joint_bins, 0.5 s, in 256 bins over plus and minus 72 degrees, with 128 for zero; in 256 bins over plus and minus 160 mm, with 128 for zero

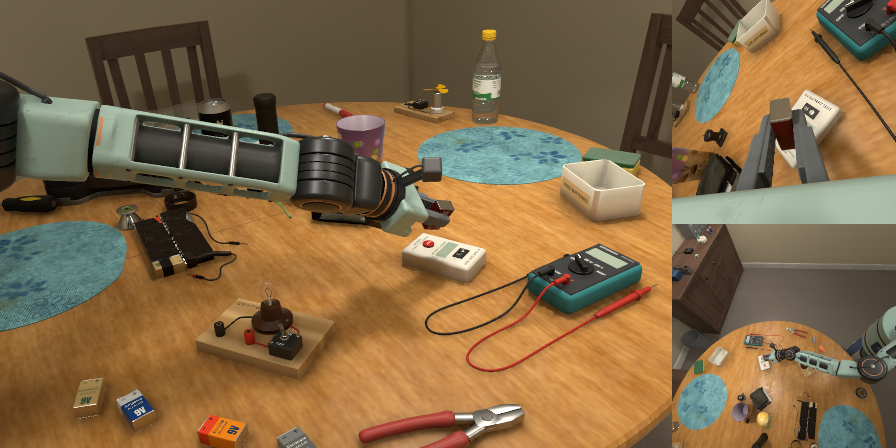R joints -2 100 -76 63 -35 -25 -31, 775 -457 842, 65 -56 -51, -76 -48 -44, 16. Torso joints 188. Camera -15 -540 1244, 85 26 -46, 27 -96 -6

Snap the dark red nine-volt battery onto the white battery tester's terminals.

137 142 111 119 171 116 77 0 128
